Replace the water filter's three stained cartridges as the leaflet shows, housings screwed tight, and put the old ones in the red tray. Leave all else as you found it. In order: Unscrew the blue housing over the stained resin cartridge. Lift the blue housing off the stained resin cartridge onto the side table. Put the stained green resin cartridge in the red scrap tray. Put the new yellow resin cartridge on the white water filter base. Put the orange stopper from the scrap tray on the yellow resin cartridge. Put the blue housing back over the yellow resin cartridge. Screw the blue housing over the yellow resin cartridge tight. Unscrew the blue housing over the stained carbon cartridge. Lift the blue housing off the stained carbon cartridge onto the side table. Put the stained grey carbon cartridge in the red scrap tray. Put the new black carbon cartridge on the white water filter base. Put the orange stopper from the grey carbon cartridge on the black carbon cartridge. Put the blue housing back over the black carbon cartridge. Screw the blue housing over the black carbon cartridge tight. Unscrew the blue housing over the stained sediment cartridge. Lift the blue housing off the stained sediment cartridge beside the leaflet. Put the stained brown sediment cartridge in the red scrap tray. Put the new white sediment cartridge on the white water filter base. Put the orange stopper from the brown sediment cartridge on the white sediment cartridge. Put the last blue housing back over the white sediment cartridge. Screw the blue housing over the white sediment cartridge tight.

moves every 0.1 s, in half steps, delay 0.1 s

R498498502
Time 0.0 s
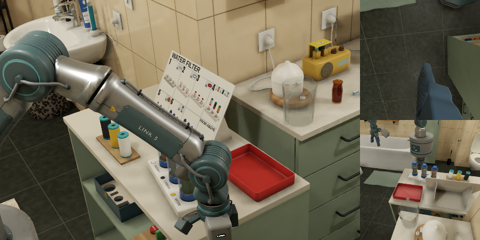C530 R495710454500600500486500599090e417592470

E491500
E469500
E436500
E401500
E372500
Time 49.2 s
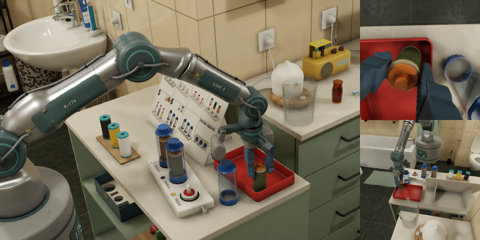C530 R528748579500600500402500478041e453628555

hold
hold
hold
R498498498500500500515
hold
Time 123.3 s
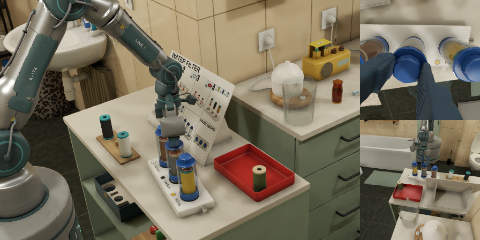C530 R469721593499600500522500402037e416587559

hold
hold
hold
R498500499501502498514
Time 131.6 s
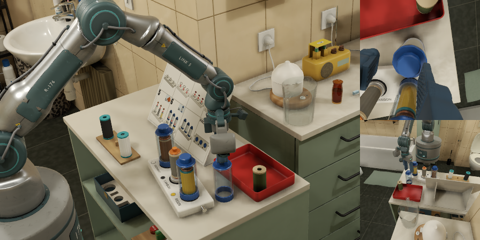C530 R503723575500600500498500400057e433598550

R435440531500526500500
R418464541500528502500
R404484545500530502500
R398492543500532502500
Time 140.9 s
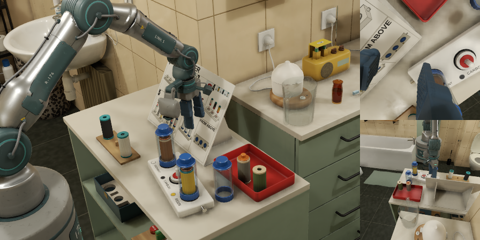C530 R477726629500600500448500415056e420602579

R409486567
R409492567
R408494565
R406496562
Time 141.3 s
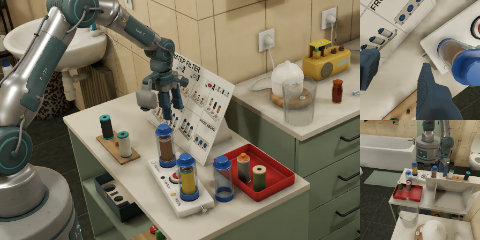C530 R459724644500600500448500414056e410600586

R405494555
R403492552
R398490552
R397490553
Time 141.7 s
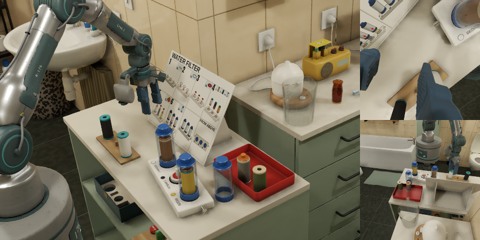C530 R439723656501600500448500415056e400599591

R397492553
R398496552
R395500550
R393502546
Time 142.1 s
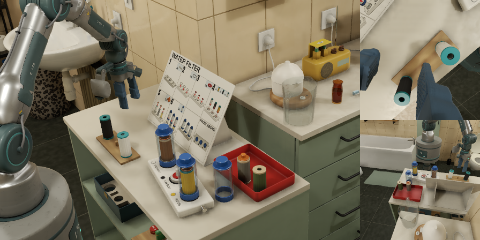C530 R419723667500600500448500415056e390600597

R398514543
R411528538
R438542526
R465546512
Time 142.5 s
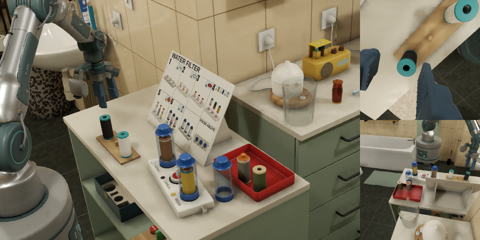C530 R399727676500600500448500414056e381604603

R487532501
hold
hold
hold
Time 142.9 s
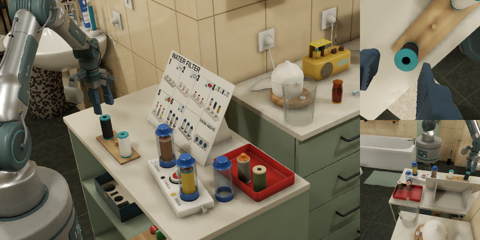C530 R396733677500600500448500414056e381606605

R497522499
R496546500500498500500
R497560499
R500552500
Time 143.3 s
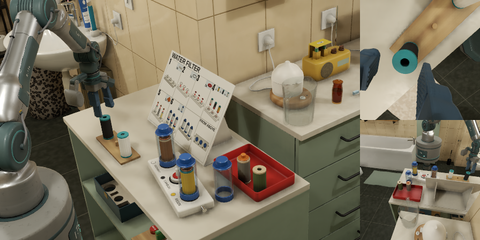C530 R396739677500600500449500414056e381611608

R501538502
R502524503
hold
R499502498
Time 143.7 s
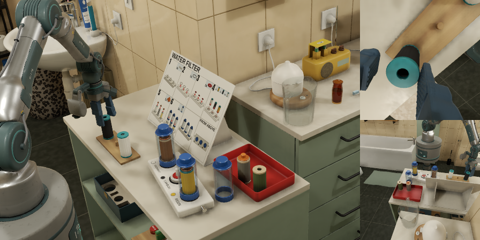C530 R397747678500600500449500414056e382615611

hold
R499498498500500500460
R499496498500500500460
R499496498500500500460
hold
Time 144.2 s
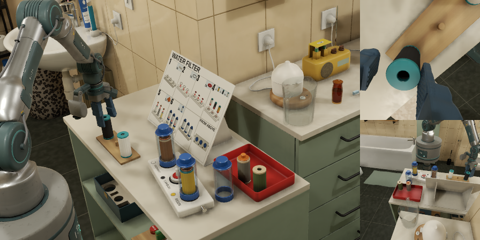C530 R397747678500600500449500414048e382615611

R498496497502500499460
hold
hold
hold
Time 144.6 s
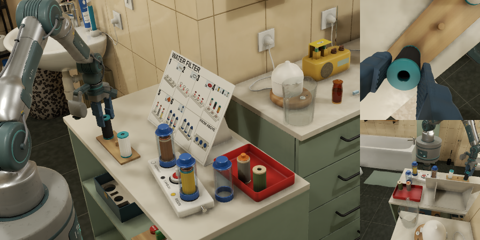C530 R397747678500600501449501414041e382615611

R497480499
R497458499
R498426497
R502404492
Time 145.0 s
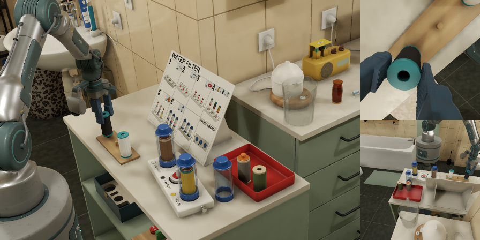C530 R397740678500600501449501414041e381610608

R509394476
R518398457
R533408434
R545420420
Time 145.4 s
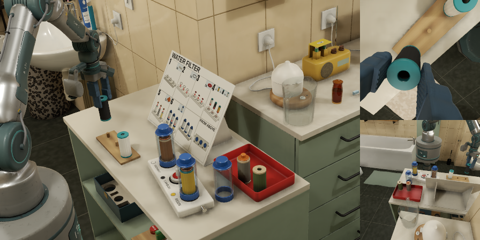C530 R400719670500600501449501414041e382596596

R552440411
R553458406
R553468401
R553470397
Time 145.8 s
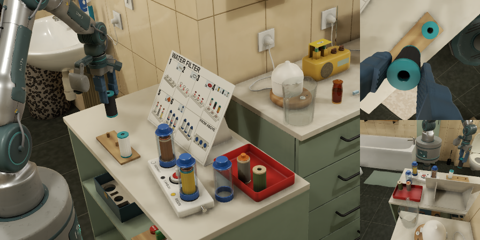C530 R411710652500600501449501414041e385585582

R554470396
R560472397
R566472400
R570474403
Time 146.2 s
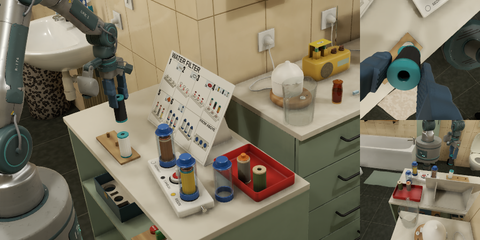C530 R423704631500600502449501414041e388578568

R574476405
R574478410
R580478415
R586480421
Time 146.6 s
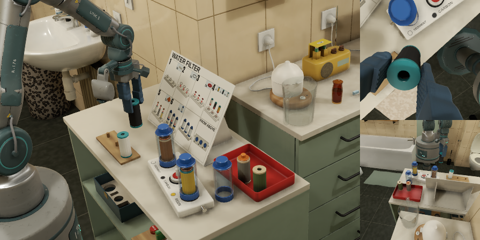C530 R439700614499600501449501414041e391575557

R591492423
R591508423
R584536430
R572560441
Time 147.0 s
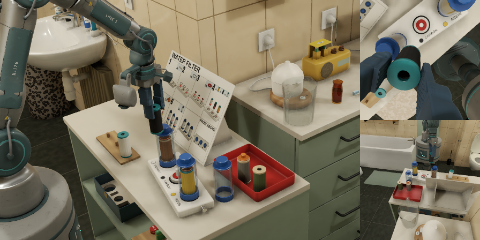C530 R457702599499600501449501414041e399576553

R553584459
R537594476
R518588487
R508570493499500498500
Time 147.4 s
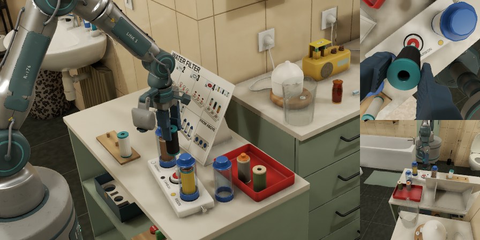C530 R465720593499600501449500414041e412584558

R501538497
R499514498
hold
hold
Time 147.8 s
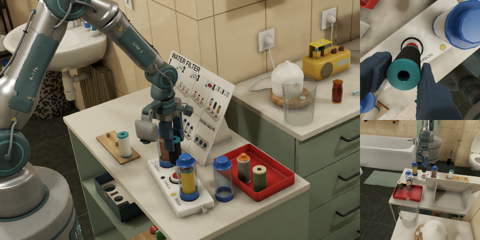C530 R465725593500600500449500414041e415586560

hold
hold
hold
R499498498
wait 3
R499510498
R502524499
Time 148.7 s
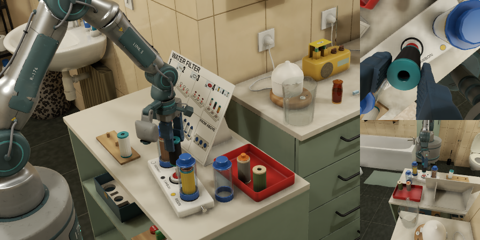C530 R465726593500600500449500414041e416587560

R500526500
R499518498
R496512498
R498512497
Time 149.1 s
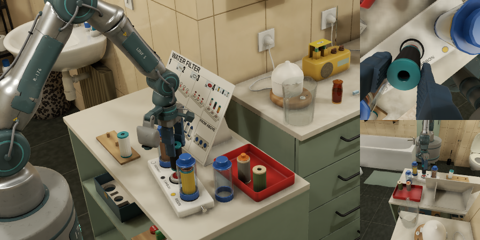C530 R466731593500600500449500414041e418590562

hold
hold
hold
R499510498
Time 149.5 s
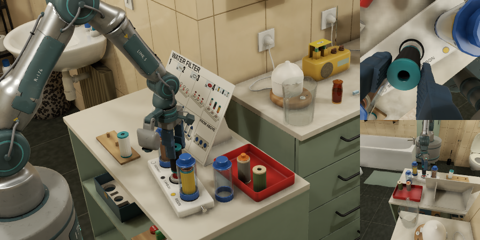C530 R466732593500600500449500414041e419590562

R499524498
R499528498
R499518498
R499508498
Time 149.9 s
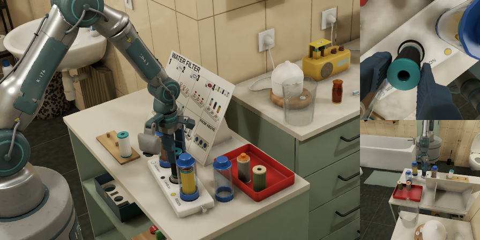C530 R466737593500600500449500414041e422593564

hold
hold
R499500498500500500515
R499500498500500500513
hold
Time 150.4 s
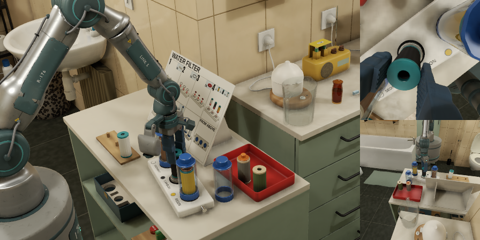C530 R466737593500600500449500414044e422593564

hold
hold
hold
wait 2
R495470496
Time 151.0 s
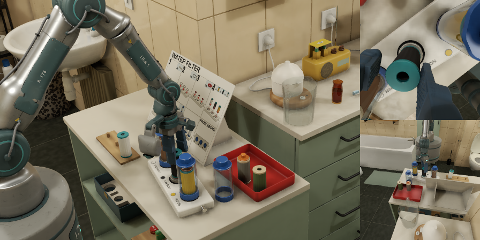C530 R466738593500600500449500414054e422594564

R497440495500500500470
R511422496498500501500
R533428497495500503500
R570454500491500505500
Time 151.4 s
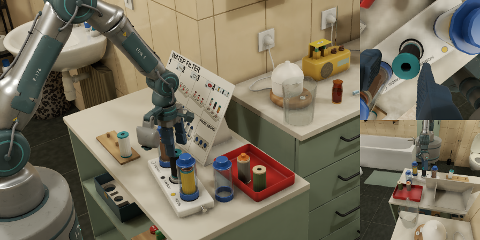C530 R467726593499600499449499414044e417588560

R599484502488500507500
R611500504486500508500
R611500504488500507500
R609502503487500505500
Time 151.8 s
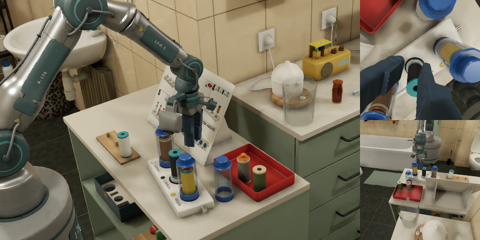C530 R487723594494599491449489414024e429599563

R609508500489500504500
R611512499489500504500
R608512499489500504500
R587518497490500503500
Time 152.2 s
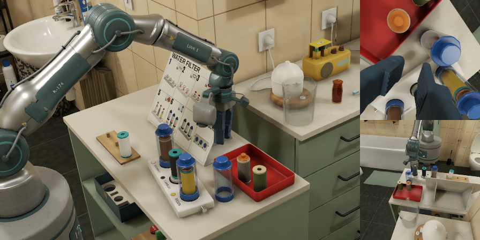C530 R510724594489598483450479416024e444620567

R557524498492500502500
R527516498
hold
R498498497
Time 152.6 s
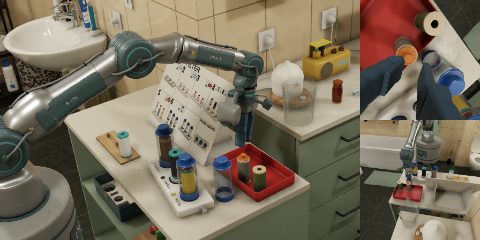C530 R521728594486597478451474417024e449632568

hold
hold
hold
R498516497
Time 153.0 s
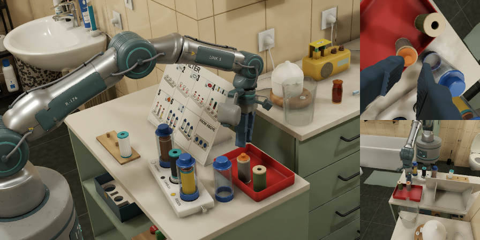C530 R520728594487597478450474417024e449632568

R497536495
R497548495
R498542497
R498532501500500500500
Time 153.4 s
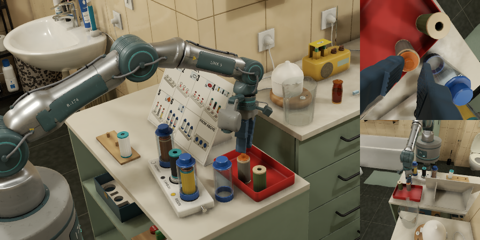C530 R520736594487597478451474417024e450637569

R500520504
R499510503
hold
hold
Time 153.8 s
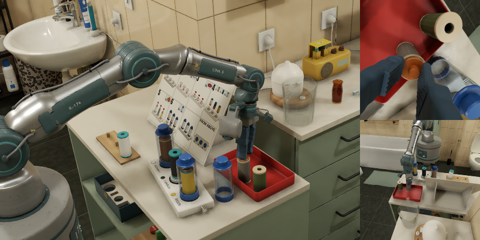C530 R521740595487597478451474417024e451640570

R497496499500500500476
hold
hold
R498498497
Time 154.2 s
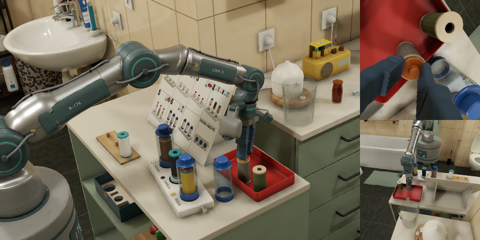C530 R521740595487597478451474417015e451640570

hold
hold
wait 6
R495476496
R491454496
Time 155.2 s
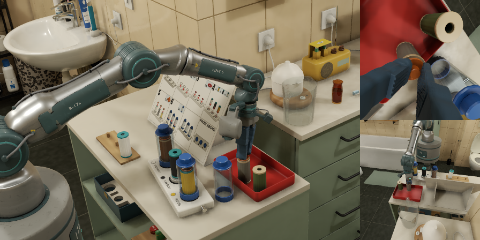C530 R521740595487597478451474417013e451639570

R474432499
R449428500
R423430499
R406442498
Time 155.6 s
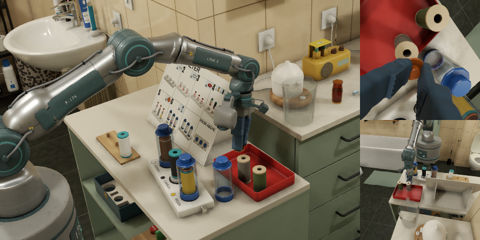C530 R514728595487597478450474417013e444622569

R393454496
R388462495
R385466498
R388470504
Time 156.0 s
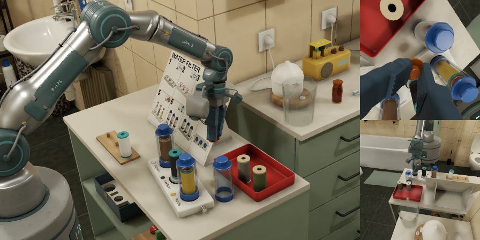C530 R493719594488597478450475417013e430603567

R389476505
R393486503
R417506501
R449524500
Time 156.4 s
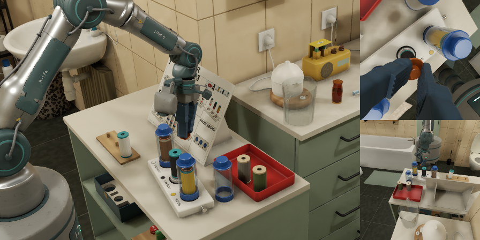C530 R471716596488597478451474417013e419592566

R477524500
hold
hold
hold
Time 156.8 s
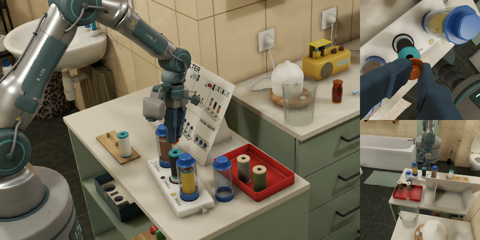C530 R467719596487597478451474417013e419593567

hold
R498518497
R498538497
R497542495
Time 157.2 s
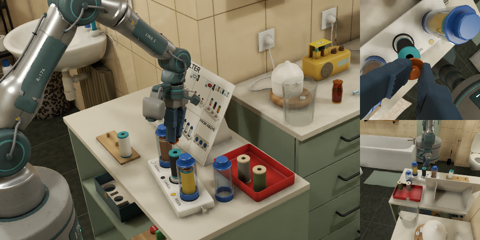C530 R466722596487597478451474417013e420595569

R498530497502500499500
R498520497
R499518498
R499510498
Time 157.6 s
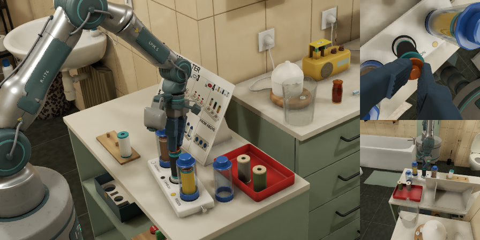C530 R466728595487597478451474417013e422597570

hold
hold
R497500499500500500515
R499500498500500500506
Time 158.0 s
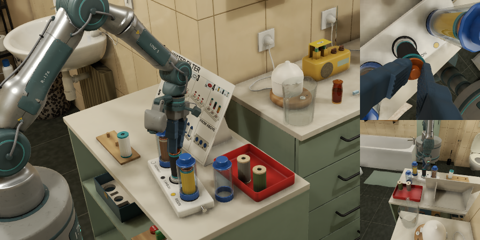C530 R466729595487597478451474417013e423598570

hold
R498498497
hold
hold
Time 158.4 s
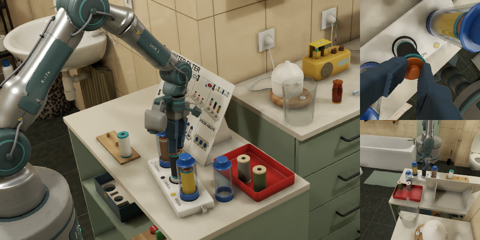C530 R466730595487597478451474417019e423598570

hold
hold
R498474497502500499533
R500450493
R517436485505500497500
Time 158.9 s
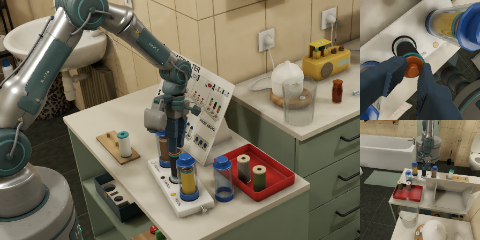C530 R467725595487597479450475417038e421595568

R537442476510500494500
R560458464514500492500
R576476455514500492500
R588490448514500492500
